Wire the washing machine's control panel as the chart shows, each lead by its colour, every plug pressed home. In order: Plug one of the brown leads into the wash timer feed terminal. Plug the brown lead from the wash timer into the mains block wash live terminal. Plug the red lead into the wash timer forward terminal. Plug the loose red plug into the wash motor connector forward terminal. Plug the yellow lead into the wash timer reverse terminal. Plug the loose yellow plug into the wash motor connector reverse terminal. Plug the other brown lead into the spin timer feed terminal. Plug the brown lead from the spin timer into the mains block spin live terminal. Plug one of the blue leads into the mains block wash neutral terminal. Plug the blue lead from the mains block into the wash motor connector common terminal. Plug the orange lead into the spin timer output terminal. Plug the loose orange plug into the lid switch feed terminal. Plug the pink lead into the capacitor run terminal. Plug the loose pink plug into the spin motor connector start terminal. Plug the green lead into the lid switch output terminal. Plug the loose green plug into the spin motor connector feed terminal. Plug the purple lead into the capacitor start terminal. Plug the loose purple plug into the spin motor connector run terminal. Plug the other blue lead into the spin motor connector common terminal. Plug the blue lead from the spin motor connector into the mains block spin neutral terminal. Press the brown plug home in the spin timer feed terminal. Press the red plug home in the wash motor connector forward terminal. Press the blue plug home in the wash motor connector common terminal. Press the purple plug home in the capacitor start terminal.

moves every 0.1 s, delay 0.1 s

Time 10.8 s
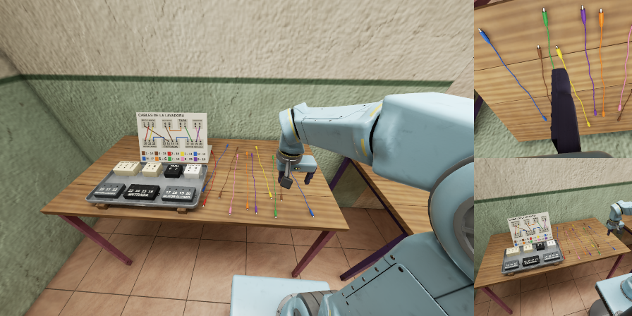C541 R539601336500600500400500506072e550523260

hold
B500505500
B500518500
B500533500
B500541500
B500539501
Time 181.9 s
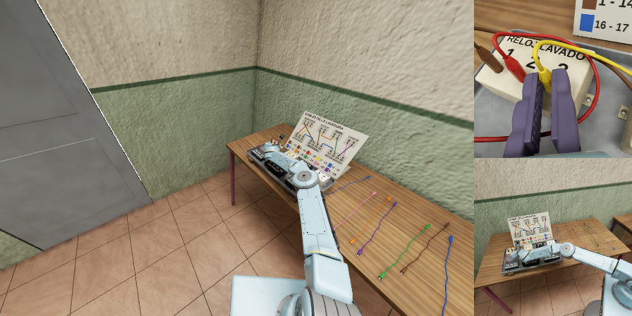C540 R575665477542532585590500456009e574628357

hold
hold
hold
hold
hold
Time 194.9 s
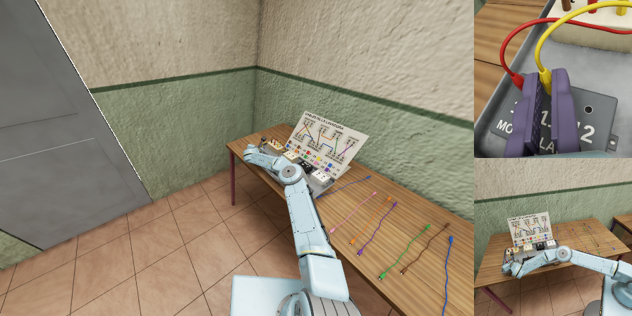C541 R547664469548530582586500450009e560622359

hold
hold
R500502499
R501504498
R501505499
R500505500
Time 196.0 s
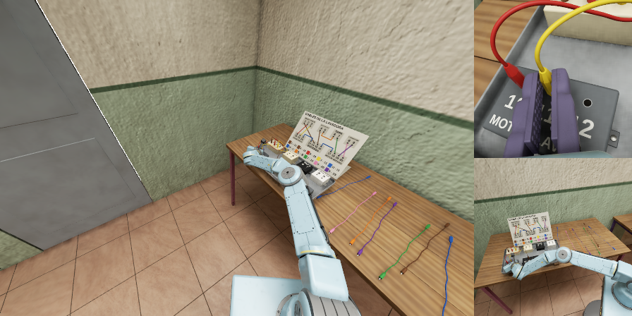C541 R547667468548529583586501450009e559624359

R501510500
R501511499
R501510499
hold
hold
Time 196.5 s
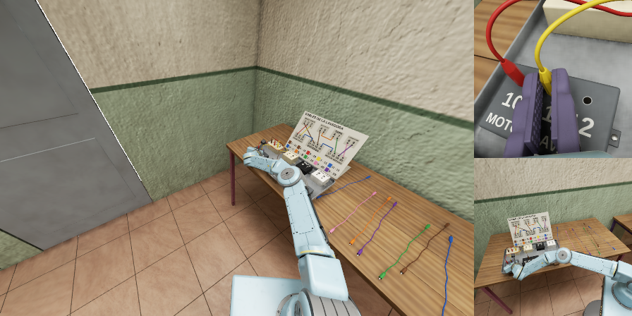C541 R547668469548528583587501450009e559625359

R501506500
R501503500
R501500500
R502497500
R502496499
hold
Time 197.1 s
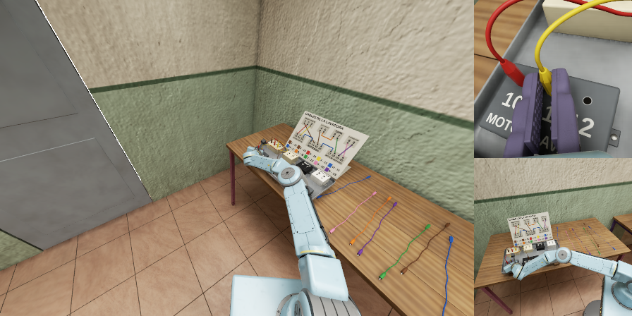C541 R547668468548530583587500450009e559624359

hold
R501497499500501499514
R501498499500501499507
R502498499
R502500498
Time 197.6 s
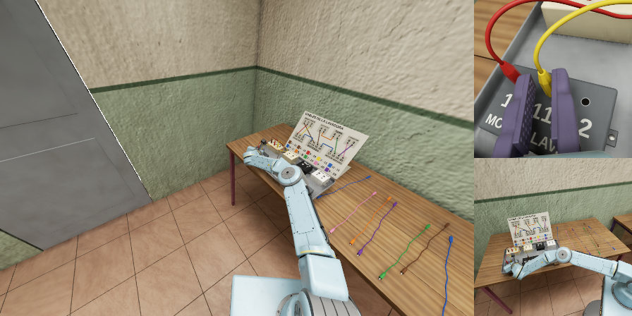C541 R547668468548530582586500449016e559624359

R499499496
R496496493e507497499
R493493488
R492490485
R489485482
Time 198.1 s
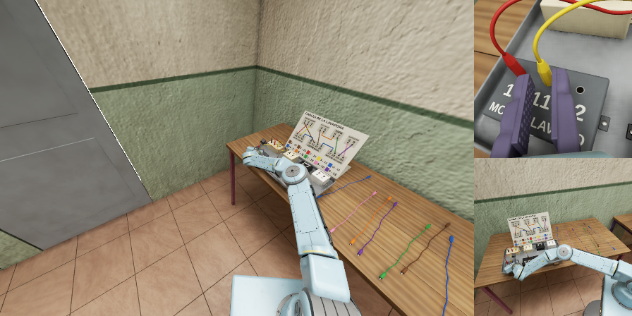C541 R545665464548530582586500449016e563621358

R489483482
R493488488
hold
hold
hold
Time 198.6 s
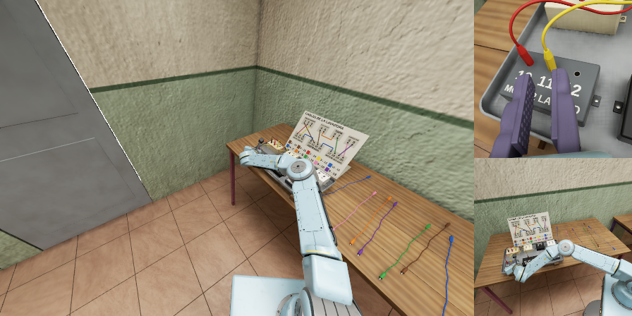C541 R542660458548530582586500449016e566614357

R501492495497500502504
R503482489493501505500
R505471482489503507500
R506468477486503508500
R516477470488503508500e529469486
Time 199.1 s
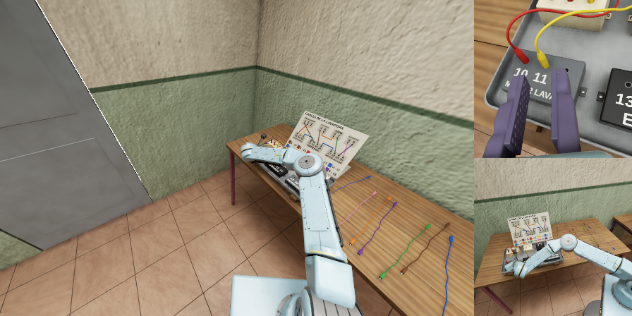C541 R543651452547543577585500447020e570606356

R526490463491504507500e537475483
R532498459492505506500e539476481
R531499457493505505500e537476478
R531500456493504505500e535477476
R531500457493504505500e533479474
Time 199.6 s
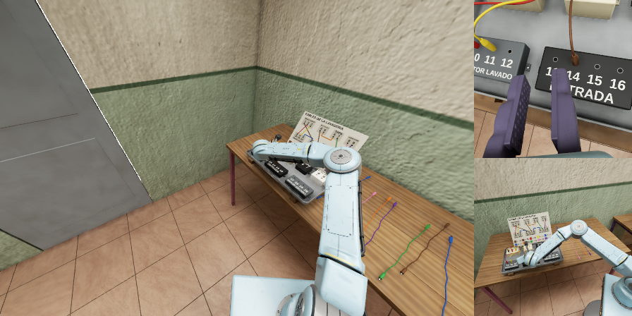C541 R557647431546560565581501442020e588591346

R532498457493505506500e532478472
R532498457493505506500e531479470
R532498456493505505500e530480468
R532498456493504505500e529482466
R532498456493504506500e528483464
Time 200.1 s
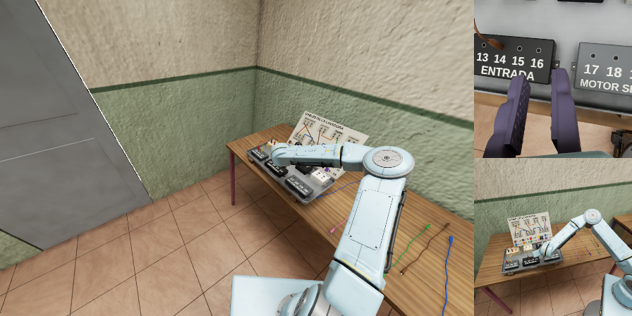C541 R574646407544572554576501436020e606580330

R531498457493505506500e526485463
R531499458493505505500e525487462
R532499458494504505500e525489460
R533499458494504505500e524490458
R533499458493505506500e523492457
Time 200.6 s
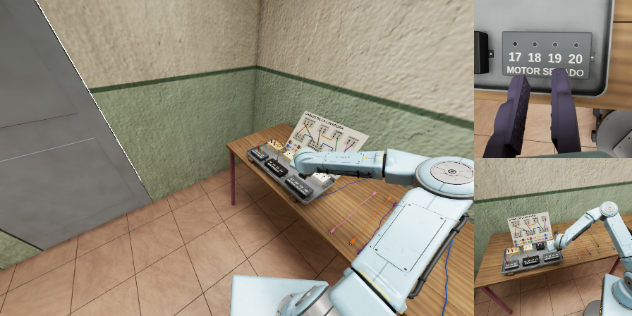C541 R591644384540582542571501430020e620572310

R535502460492505508500e525500455
R539506463492504510500e527507454
R539508464492504511500e525511455
R537507465492504511500e521511456
R536507464492503510500e518512457
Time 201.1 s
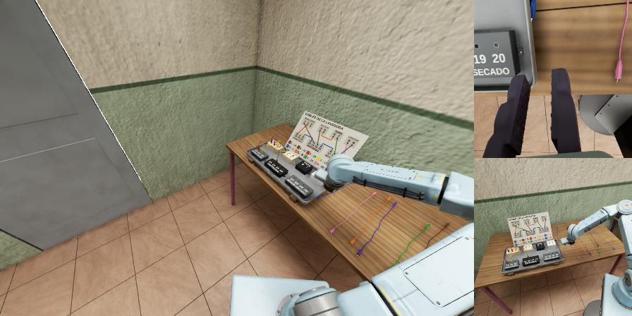C541 R611647363528592526565502424020e634573285

R537507463492504510500e516513458
R538507463491504510500e513514460
R536508465491504510500e510514464
R535508466492504511500e508513467
R536507465492504511500e507511469
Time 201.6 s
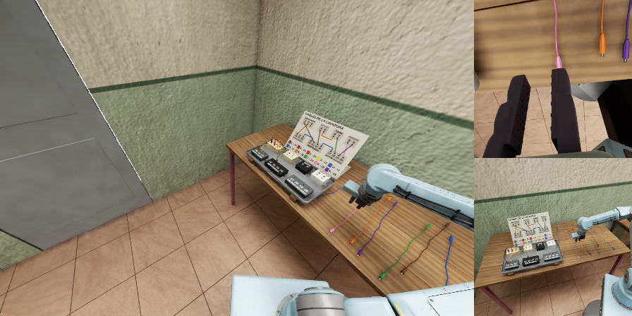C541 R631650344511599510560502420020e642580263

R537507464492504510500e505511472
R537507464492503510500e504511476
R537506464492503510500e503510480
R536508465492504510500e502510484
R534514468492504510500e504515490
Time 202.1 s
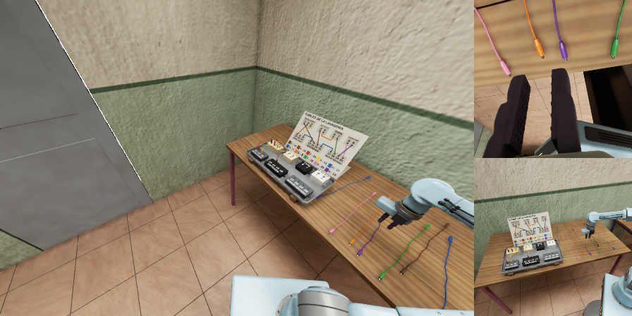C541 R651654324491600496554501416020e645586248

R534521470492503511500e507520495
R533526470493503511500e508523497
R532527470493503511500e507524499
R532527471493503511500e507525504
R531527475494503510500e507525508
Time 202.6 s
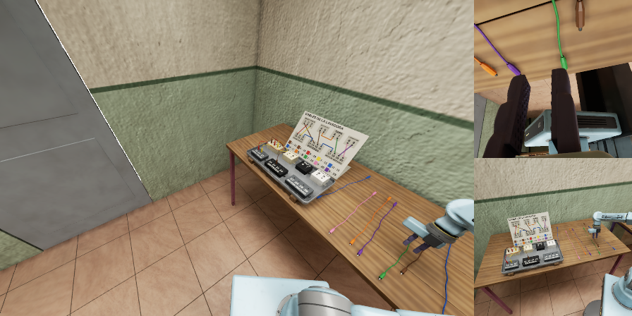C541 R669666307470594484549501413020e648597245

R521526483496502506500e506523506
R510522491
R503517496
R502513498
R501507499
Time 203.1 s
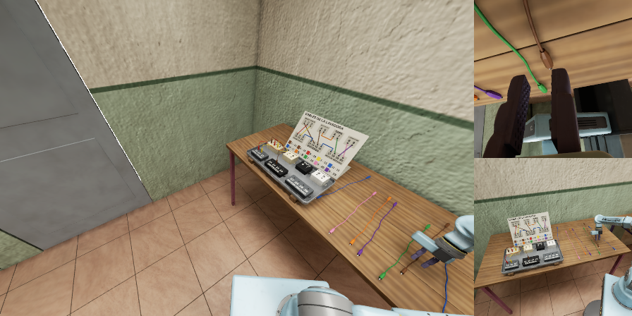C541 R677678301462591480546500411020e651608247

hold
hold
R495502498500500500497
R489506496
R484508495500500500507e499504487
